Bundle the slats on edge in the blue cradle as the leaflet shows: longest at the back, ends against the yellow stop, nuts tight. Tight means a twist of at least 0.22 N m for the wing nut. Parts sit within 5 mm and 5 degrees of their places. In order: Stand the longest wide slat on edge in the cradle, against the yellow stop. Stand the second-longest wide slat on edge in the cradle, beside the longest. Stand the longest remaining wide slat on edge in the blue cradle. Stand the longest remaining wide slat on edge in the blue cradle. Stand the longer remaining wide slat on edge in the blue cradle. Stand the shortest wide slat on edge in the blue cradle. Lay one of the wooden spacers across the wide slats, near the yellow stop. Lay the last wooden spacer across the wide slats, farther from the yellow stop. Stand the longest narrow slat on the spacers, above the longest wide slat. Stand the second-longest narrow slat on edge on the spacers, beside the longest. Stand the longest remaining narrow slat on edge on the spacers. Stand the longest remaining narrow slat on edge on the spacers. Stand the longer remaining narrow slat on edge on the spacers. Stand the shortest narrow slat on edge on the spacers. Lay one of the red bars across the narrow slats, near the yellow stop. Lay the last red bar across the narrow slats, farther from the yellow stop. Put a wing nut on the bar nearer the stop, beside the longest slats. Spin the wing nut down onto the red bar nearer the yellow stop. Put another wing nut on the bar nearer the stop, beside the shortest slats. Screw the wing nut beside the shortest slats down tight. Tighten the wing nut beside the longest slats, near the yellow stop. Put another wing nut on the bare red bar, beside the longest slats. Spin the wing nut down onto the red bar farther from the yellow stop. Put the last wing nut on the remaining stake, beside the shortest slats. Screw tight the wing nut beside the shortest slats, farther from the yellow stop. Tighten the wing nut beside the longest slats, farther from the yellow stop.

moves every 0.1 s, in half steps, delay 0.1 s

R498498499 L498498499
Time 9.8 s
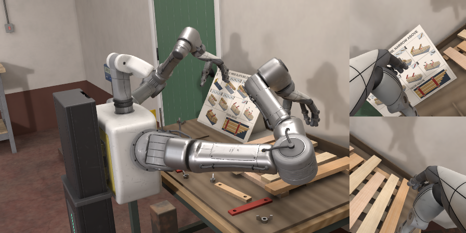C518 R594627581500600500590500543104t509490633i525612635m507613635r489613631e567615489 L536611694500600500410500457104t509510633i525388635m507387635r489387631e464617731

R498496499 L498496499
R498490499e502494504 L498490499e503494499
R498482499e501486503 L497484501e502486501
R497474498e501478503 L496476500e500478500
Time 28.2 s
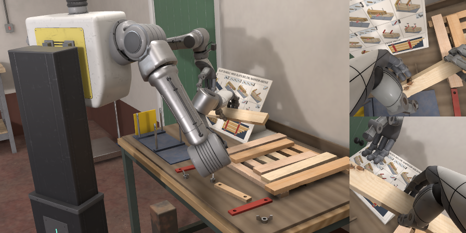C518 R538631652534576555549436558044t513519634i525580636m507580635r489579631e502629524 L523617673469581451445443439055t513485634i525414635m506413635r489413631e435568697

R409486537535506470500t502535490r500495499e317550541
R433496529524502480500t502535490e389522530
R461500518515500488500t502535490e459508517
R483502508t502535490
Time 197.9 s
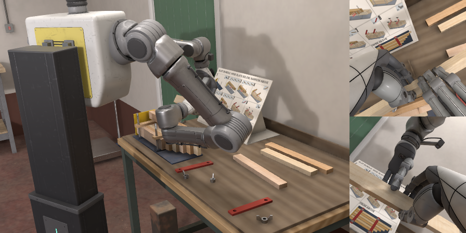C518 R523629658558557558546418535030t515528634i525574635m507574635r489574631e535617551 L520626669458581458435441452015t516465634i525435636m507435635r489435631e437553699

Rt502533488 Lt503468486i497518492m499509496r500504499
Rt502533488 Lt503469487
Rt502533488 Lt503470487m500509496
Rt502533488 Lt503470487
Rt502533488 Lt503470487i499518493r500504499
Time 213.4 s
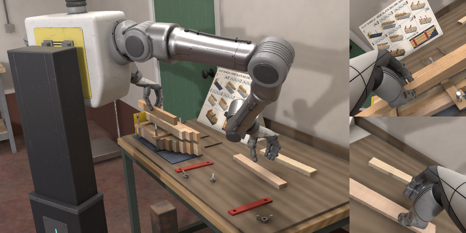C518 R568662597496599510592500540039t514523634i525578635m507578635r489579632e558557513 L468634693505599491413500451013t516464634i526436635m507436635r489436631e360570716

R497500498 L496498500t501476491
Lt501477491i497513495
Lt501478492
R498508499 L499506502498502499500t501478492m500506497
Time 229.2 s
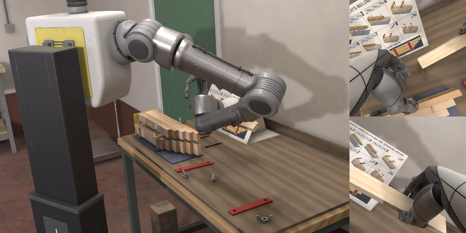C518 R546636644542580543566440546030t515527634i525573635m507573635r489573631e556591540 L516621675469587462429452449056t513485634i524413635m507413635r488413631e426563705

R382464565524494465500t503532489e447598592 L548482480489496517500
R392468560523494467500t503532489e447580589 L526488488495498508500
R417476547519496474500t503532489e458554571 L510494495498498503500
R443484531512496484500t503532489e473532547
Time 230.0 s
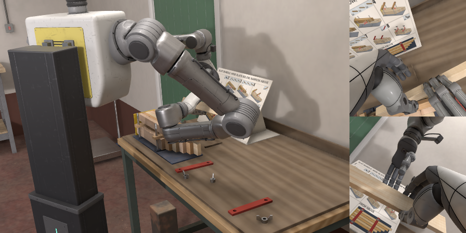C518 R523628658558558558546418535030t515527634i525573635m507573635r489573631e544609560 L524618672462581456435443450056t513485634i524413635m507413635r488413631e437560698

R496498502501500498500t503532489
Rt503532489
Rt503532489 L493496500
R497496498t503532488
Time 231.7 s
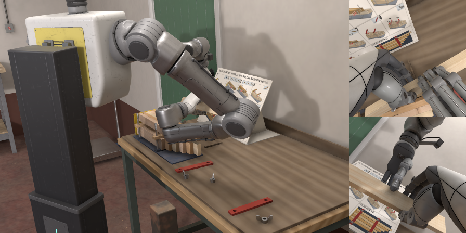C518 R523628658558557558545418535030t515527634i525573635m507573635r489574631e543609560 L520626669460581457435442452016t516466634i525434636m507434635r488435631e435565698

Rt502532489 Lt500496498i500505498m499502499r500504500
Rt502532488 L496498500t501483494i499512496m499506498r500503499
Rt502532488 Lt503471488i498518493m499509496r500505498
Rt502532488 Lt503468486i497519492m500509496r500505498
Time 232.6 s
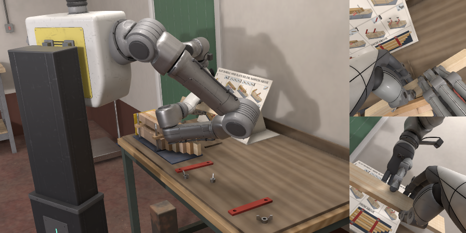C518 R523628658558557558546418535030t515527634i525573635m507573635r489574631e543609560 L520626669460581457434442452012t516464634i523436635m506436635r488436631e435565698

Rt502532489 Lt503471488i499518493
Rt502532489e489510488 Lt502472489m500508497
Rt502532488e467532463 Lt502472489
Rt502532488r501495499e447548446 Lt502473489i497517493
Rt502532488e434552443 Lt502474490m499507497
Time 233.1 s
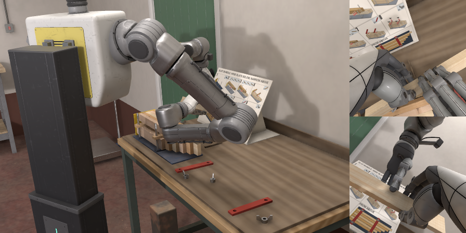C518 R523628658558557558546418535030t515527633i525573635m507573635r489574631e537615553 L520626669460581457435442452013t516465634i525436635m507436635r488436631e435565698

Rt502532488e426550445 Lt502475490i497516494
Rt502532489e420548448 Lt502475490
Rt502532489e414546453 Lt502475490
Rt501523493i499487496m500494498r500496499e417540463 Lt502475490
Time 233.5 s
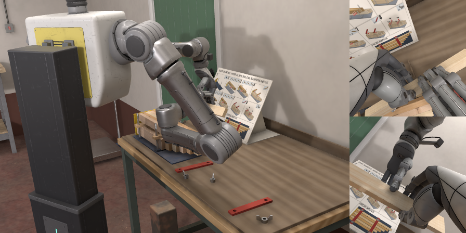C518 R523628658558558558546418535030t515527633i525573635m507573635r489574631e521625542 L520626669460581457434442452013t516465634i524436636m506436635r488436631e435565698

Rt500507498i500496499m500498499r500499500 Lt502475490
R497498498t500499500i500501500m500501500r500501500e481508493 Lt501475490
R497496498 Lt501475490
R495496497i500501500m500501500r500501500 Lt501475490
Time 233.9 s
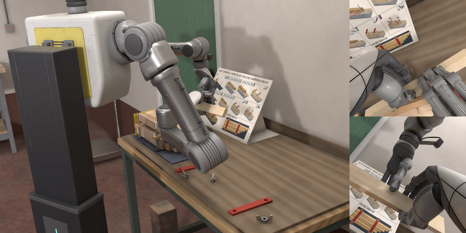C518 R523628658558557558546418535034t514524634i525574635m507575635r489575632e514628539 L520626669460581457434442452013t516465634i524436636m506436635r488437631e435565698

Rt500500499i500501500m500501500r500501500 Lt501475491
R492494495t500498500i500503500m500503500r500504500 Lt501475491
R485484479t499496500i500505500m500504500r500506500 Lt501475491
R482474461497498501500i500504500m500504500 L493496503t501475491
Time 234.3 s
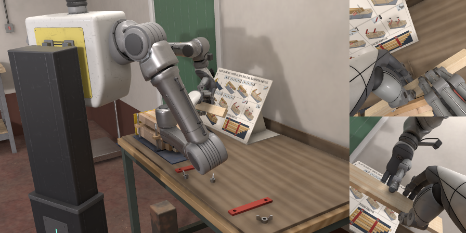C518 R521626656558557558545418535039t514522633i525577635m507577635r489578632e513628537 L520626669460581457435442452013t516465634i524436636m506436635r488437631e435565698

R498476442489490503500t500499501r499502500 L482492517t501476491i499516494
R522484427479478503500e567434412 L467486534t501476491i499515494
R546494411468468506500e607382385 L454486544502502497500t500477491
R560496400460462508500t500501500e625330375 L440490547505502492500t500477492m500506498
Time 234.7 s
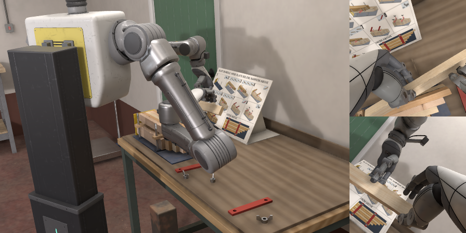C518 R525624641548567557542426553042t514521634i525580635m507580635r488580632e525615519 L514624675461582458434443452013t516465634i526436635m506436635r488437631e429564703

R563496398457458509500 L416502544511504483500t500477492i497514495
R563496398457456509500 L390516540516506475500t500476491
R562496400458458507500 L375522538519508469500t500476491
R558496402458460507500 L374522537517508468500t500477491
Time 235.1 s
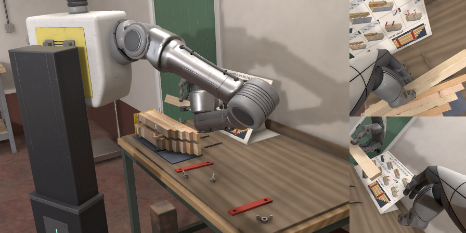C518 R538625620527585545524449582042t514522634i525580635m507580635r488580632e546566499 L495627685474591469424461449013t516465634i524436636m506436635r488437631e402569714

R550504408462464507500 L386522533515508472500t500477492
R541512415467468508500 L400522528516508475500t500477492
R535522413470470507500 L407520525515506476500t500477491
R536536397469472504500 L400520528516506475500t500477492
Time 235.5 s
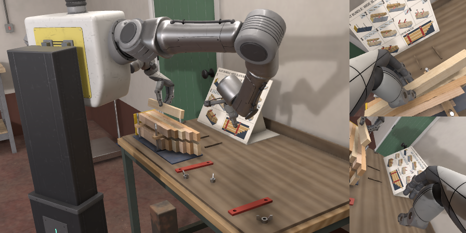C518 R546627602513595528503472596042t514522634i525580635m507580635r488580632e544538493 L474631692492598481415483450013t516465634i524436636m506436635r488437631e371575715

R531548378467474503500 L403520524515506476500t500478492e360512475
R518554377472476504500 L423516518513506482500t500477491
R506562384476478504500 L452510513507504488500t500477492
R498572393479480503500 L480508509t500477492
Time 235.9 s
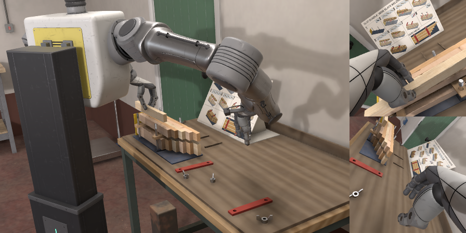C518 R550638577507599510486491599042t514522634i525580635m507580635r488580632e526552477 L459634696505599491412500452013t516465634i524436636m506436635r488437631e348577710

R494578395481482505500 Lt500477491
R489580392482484503500 Lt500477492
R485578392483486501500 Lt500478492
R483576395483486501500 L497496498t500477492
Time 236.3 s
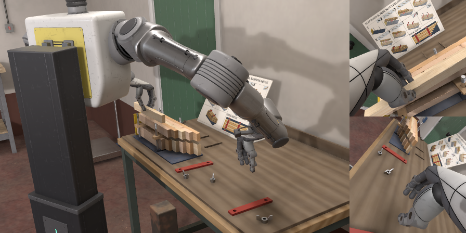C518 R548654554503600499474502596042t514522634i525580635m507580635r488580632e518557472 L459635697505599490412500452013t516465634i524436636m506436635r488437631e347577710

R484570412486488500500 Lt499477492
R490558444490492501500e482534498 Lt499477492
R495542474e490528501 Lt499478492
R496522491 Lt499478492
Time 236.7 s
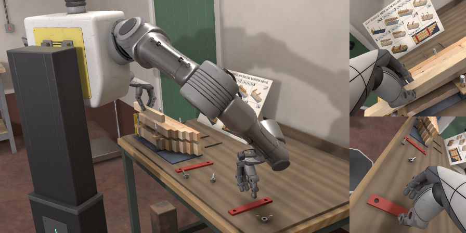C518 R546666541502600492468508594042t514522634i525580635m507580635r488580632e514563471 L459635697505599490412500452013t516465634i524436636m506436635r488437631e347577710

Lt499478492r501503499
Lt499478492
Lt499478492
Lt499478492
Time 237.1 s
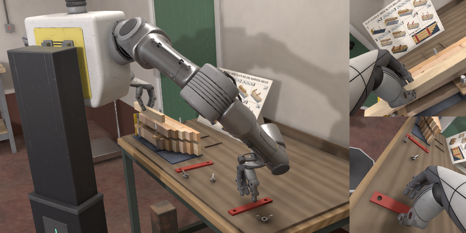C518 R546667541503600492468509594042t514522634i525580635m507580635r488580632e514563471 L459635697505599490412500452013t516465634i524436636m506436635r489437631e347577710

Lt499478492
L498500499t499478492
Lt499478492
R498498499 L498498499t499478492
Lt499478492
L498498499t499478492i499513495
Lt499478492
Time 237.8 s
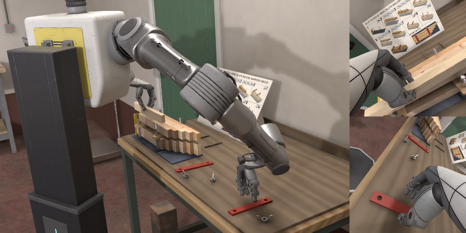C518 R546667541503600492468509594042t514522634i525580635m507580635r488580632e514563471 L459635697505599490412500452013t516465634i524436636m506436635r489437631e347577710

Rt499498500i499503501m500497499 Lt499478492i498513495
Rt498489501i497513502m499483489r500492497 Lt499478492
Rt496478501i495524501m499473472r499474480 Lt499478492
Rt495473499i494524499m500471456r500465459 Lt499478492
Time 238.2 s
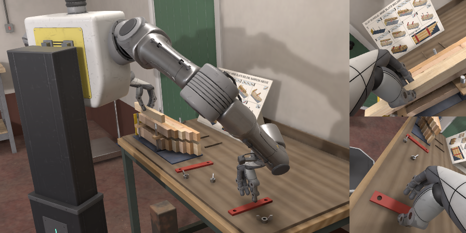C518 R546667541503600492468509594046t513516635i523588637m506569629r488576630e514563471 L459635696505599490412500452013t516465634i524436636m506436635r489437631e347577710

Rt497478498i494520497m502484458r501473446 Lt499478492
Rm501495478r501489461 Lt499478492
Rm500499489r501499481 Lt499478492
Rm500500496r501501495 Lt499478492r500504498
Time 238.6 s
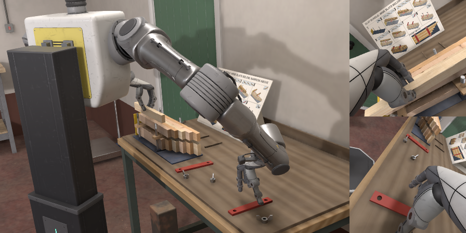C518 R546667541503600492468509594073t509491633i517612634m507547584r489543574e514563471 L459635696505599490412500452013t516465634i524436636m506436635r489437631e347577710

Lt499478492
Rr500500499 Lt499477492
Lt499477492r500503499
Lt499477492
Lt499477492
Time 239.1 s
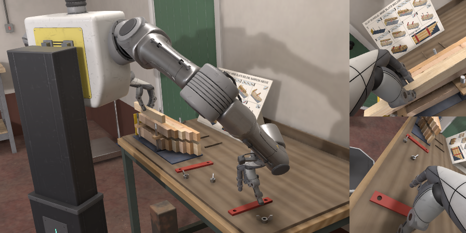C518 R546667541503600492468509594073t509490633i516612634m507547581r489543572e514563471 L459635697505599490412500452013t516465634i524436636m506436635r489437631e347577710

Lt499478492
Lt499478492
Lt499478492
Lt499477492
Lt499477492
Lt499477492
Lt499477492
Lt499477492
Lt499478492
Lt499478492
Lt498478492
Lt499477492
Lt499477492
Lt499477492
Lt498477492
Lt498477492
Lt498477492
Lt498477492
Lt498478492
Lt498478491
Lt498477491
Lt498477491
Rt501504501i500494501 L497500501t499474490i498515494m500506497
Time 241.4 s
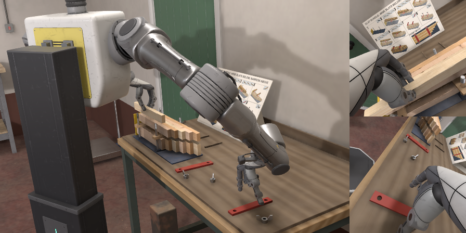C518 R546667541503600492468509594073t509490633i516612634m507547581r489543572e514563471 L459635697505599490412500452013t516465634i524436636m506436635r489437631e347577710

R498500499t501508501i500490501 L498510503500504500500t499473490i498516494m500507497
R497504501t502510501i500488501 L497520505498506499500t499473490
R497506501t502511500i500489500 L493524500498506499500t499473490
R497508501t502509500i500490498 L489524495t499474490i498515494m500506497
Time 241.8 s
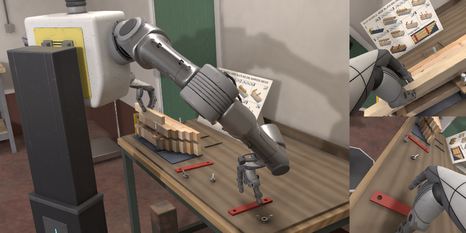C518 R546668541503600492468509594058t510499634i517601635m507547581r489543572e514564471 L459638697505599490411500455013t516465634i524436636m507436635r489437631e347578709

R498510499t502509497i500489494 L489522495500500500500t498475491
R497510501t502510494i500490491 L491522499t498476491i499514494r499503499
R497510501t503510490i500490490 L495522504t498477492i499514495
R497510501t502510491i500491494 L499520509t498476491
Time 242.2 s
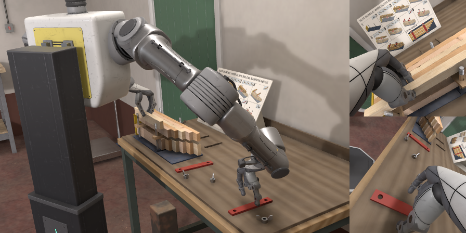C518 R546670541503600492468509594038t513512630i517586628m507547581r489543572e514566472 L458643697505599489411499455013t516465634i525437635m507436635r488437631e346581708

R498508499t502510494i500491497 L499516509t499475491
R498506499t502509497i500497499 L497510508502500497500t499475491
R497504501i500496500 L493506503508500486500t498476491
R497506501t499499502i501494498m500500499r500500499 L491504499513500475500t498477492i497513495m499505498
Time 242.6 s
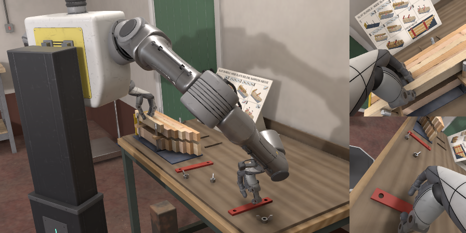C518 R546672541503600492468509594022t515524622i517578623m507547581r489543572e514568472 L458646698506599490411501455013t516466634i526437636m507437635r488437631e344584706

R497516501t499493502i500499500r500500499 L489506498516500470500t498477492
R497528501t499496499i500500501r500500499 L489508498516500470500t498477492
R497530501t500501498i499502501r500500501 L491508499517500468500t498477492
R499522502m500500501r500500501 L493506500516500470500t498476491e457552433
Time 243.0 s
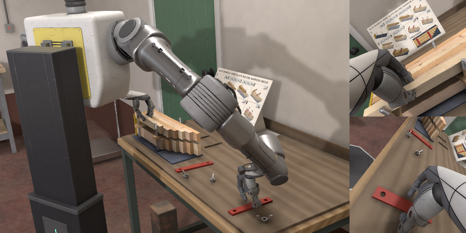C518 R546677541503600492468509594025t515520623i517576624m507547580r489543571e513572474 L457647698526597501413523456013t516465634i524436636m507436635r488437631e334595694

Rt501505500 L494506501t498475491i498514494m500506497
Rt500507499i501493499m500500499r500500499 L498504503504500493500t498475491i498515494r501504498
R498504499t501514497i503485496m500500497r500500497 Lt498474490i498518493m500508496r501505498
Rt502521493i504478491m500500496 L500502504t499472488i498519492
